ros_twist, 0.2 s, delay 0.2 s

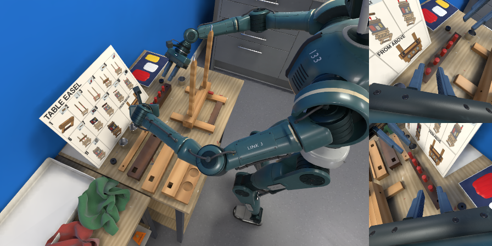R 634 -40 118, 27 66 -71, 93 -36 2, 28. L 639 152 104, 33 -64 -70, -89 -46 0, 28. Base. Camera 248 690 921, 21 -53 -82, -92 -39 1

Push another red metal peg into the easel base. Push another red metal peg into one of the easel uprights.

right_twist: {linear: {x: 0.004, y: 0.015, z: -0.018}, angular: {x: 0.00, y: 0.00, z: 0.00}}
right_gripper: {position: 0.028}
left_twist: {linear: {x: 0.001, y: 0.001, z: -0.002}, angular: {x: 0.00, y: 0.00, z: 0.00}}
left_gripper: {position: 0.028}
cmd_vel: {linear: {x: 0.000, y: 0.000}, angular: {z: 0.00}}
